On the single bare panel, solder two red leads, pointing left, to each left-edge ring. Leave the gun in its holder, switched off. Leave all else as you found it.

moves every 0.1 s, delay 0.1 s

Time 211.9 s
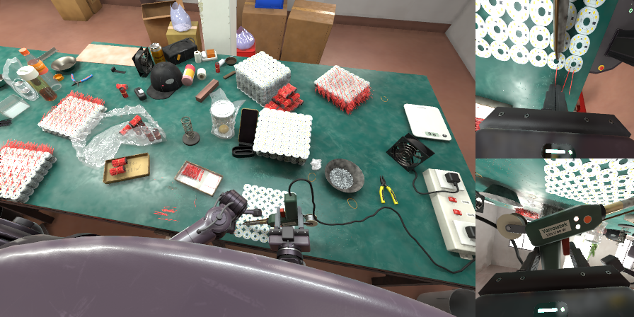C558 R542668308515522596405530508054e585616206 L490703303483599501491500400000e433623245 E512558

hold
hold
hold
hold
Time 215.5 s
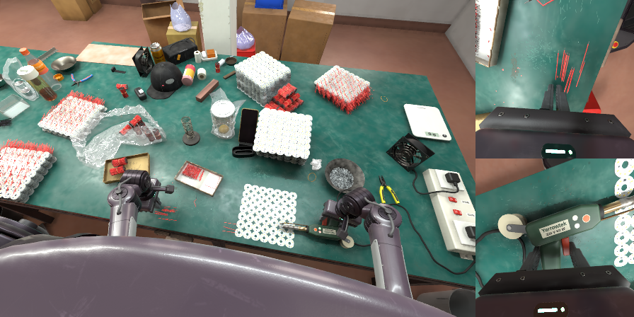C558 R587703305499600501407499537054e572623223 L424703320498600499494499400005e444624236 E512558

L500499499
hold
hold
hold
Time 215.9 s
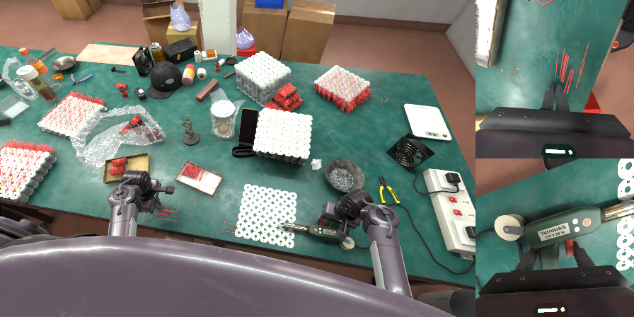C558 R587705304500600501407500537067e573623222 L424703320498600499494499400005e443624236 E512558

hold
R500499500500500500466
hold
hold
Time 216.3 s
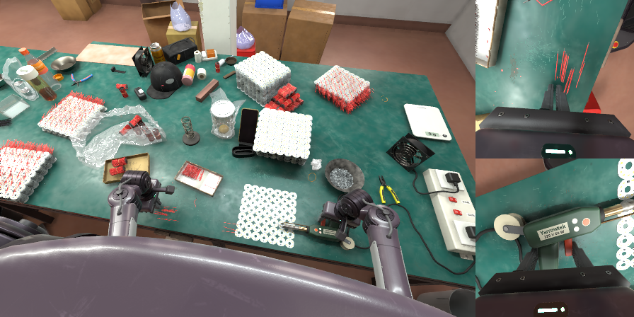C558 R587704304500600501407500537056e573623222 L424703320498600499494499400005e444624236 E512558

R499499499 L500500499
hold
hold
hold
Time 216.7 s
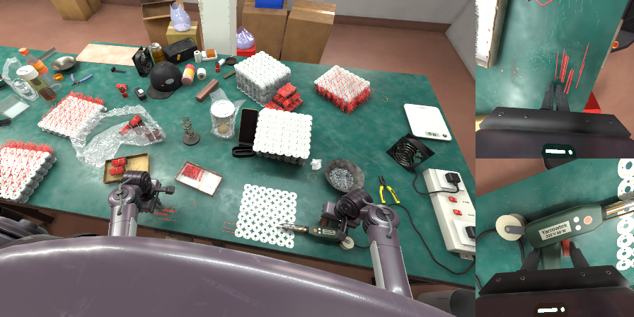C558 R587704304500600501407500537054e573623222 L424703320498600499494499400005e443624236 E512558

hold
R500499499500500500515
R500499499500500500513
hold
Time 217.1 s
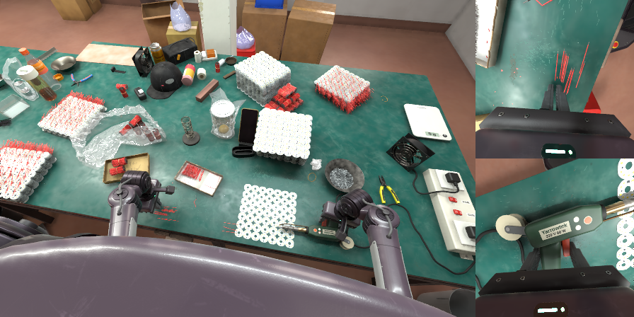C558 R587704304500600501407500537054e573623222 L424703320498600499494499400005e443624236 E512558

hold
hold
hold
hold
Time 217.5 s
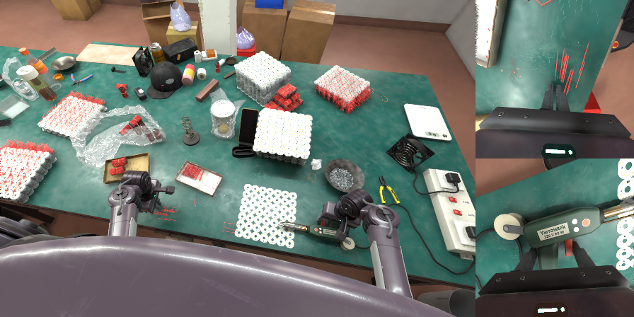C558 R587704304500600501407500537067e573623222 L424703320498600499494499400005e443624236 E512558

hold
hold
hold
R499500500500500500466
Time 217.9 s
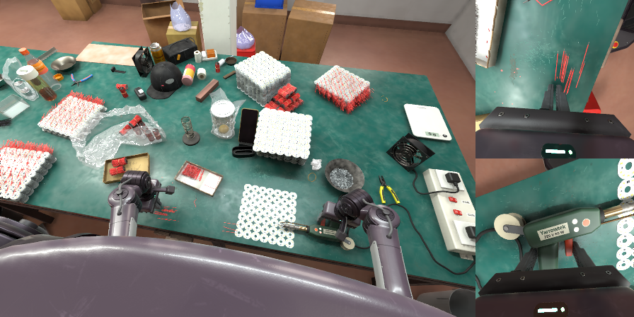C558 R587704304500600501407500537067e573623222 L424703320498600499494499400005e443624236 E512558

hold
R500499499
hold
hold
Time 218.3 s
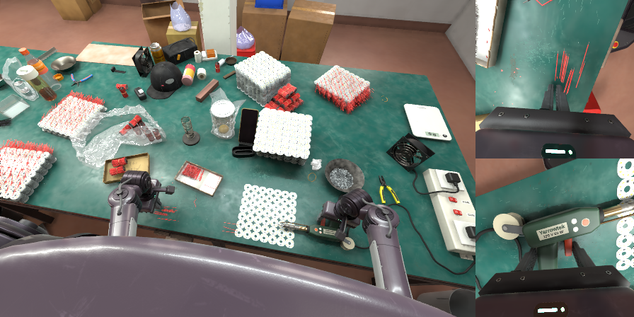C558 R587704304500600501407500537067e573623223 L424703320498600499494499400005e443624236 E512558

hold
hold
hold
hold
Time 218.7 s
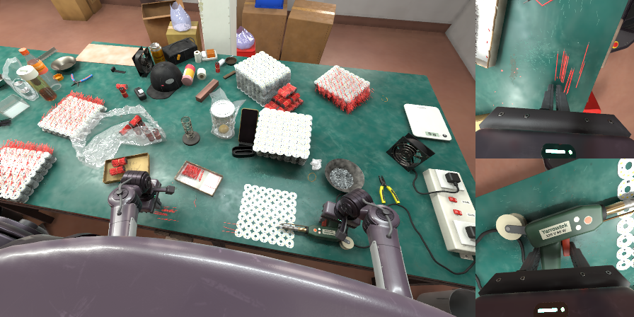C558 R587704304500600501407500537054e573623223 L424703320498600499494499400005e443624236 E512558

hold
hold
hold
R500500499501500500514
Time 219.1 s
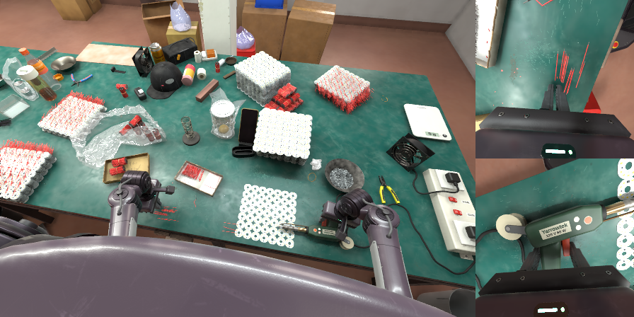C558 R587704304500600501407500537054e573623223 L424703320498600499494499400005e443624236 E512558

R500500499501500500513
hold
hold
hold
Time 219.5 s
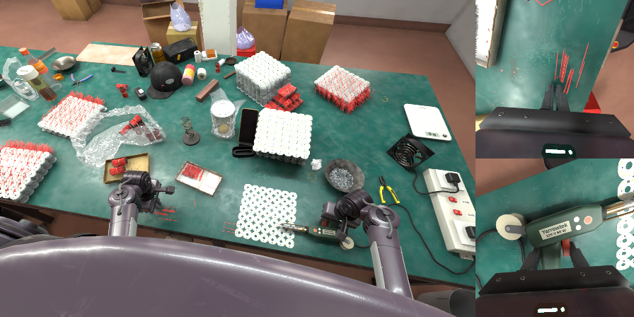C558 R587704304500600501407500537054e573623222 L424703320498600499494499400005e444624236 E512558

hold
hold
hold
R499499500
